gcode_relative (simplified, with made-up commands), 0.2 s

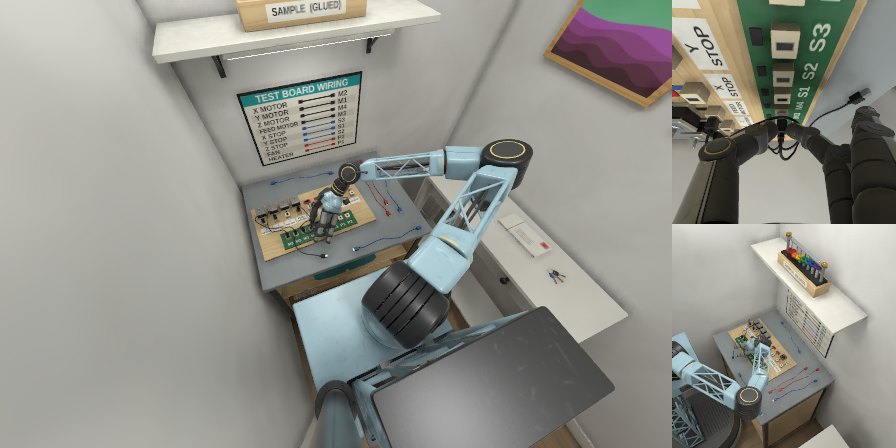R 534 67 79, -7 61 -79, -100 -3 6, 10, tips 0 -20 175, 30 101 174, 0 13 178, -30 94 177. Base. Camera 5 177 898, 50 -20 -84, -37 -93 0

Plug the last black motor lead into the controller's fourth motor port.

G91 G1 X-0.1 Y5.3 Z-0.2 A0.0 B0.0 C0.0 S0.0
